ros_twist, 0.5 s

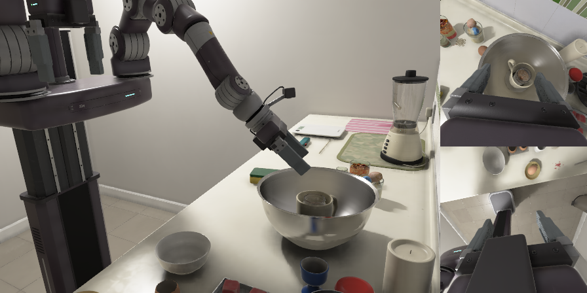R 339 -248 412, 0 0 -100, 0 -100 0, 94. L 659 79 176, 67 21 -71, 31 -95 1, 94. Camera 875 -653 457, -49 82 -31, 87 50 -5

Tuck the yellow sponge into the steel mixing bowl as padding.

right_twist: {linear: {x: 0.000, y: 0.001, z: 0.000}, angular: {x: 0.00, y: 0.00, z: 0.00}}
right_gripper: {position: 0.094}
left_twist: {linear: {x: -0.155, y: 0.163, z: -0.009}, angular: {x: 0.04, y: -0.01, z: 0.01}}
left_gripper: {position: 0.094}
